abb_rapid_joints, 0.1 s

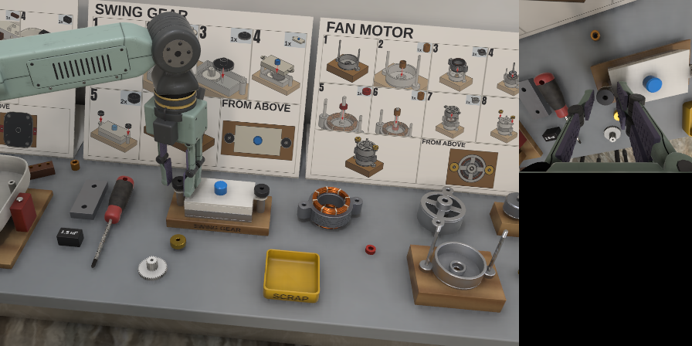R joints -8 105 87 85 75 94 -52, 684 -331 79, 0 0 -100, -43 -90 0, 34. Torso joints 578. Camera -65 -363 686, 78 -11 -62, -10 -99 5
MoveAbsJ [-7.7,104.9,87.3,84.5,75.3,94.2,-52.0], vmax, fine, tool0;
g_MoveTo 33.9;
Set_torso [577.9];

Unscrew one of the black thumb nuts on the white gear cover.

MoveAbsJ [-7.5,102.8,84.9,84.6,77.7,96.3,-21.5], vmax, fine, tool0;
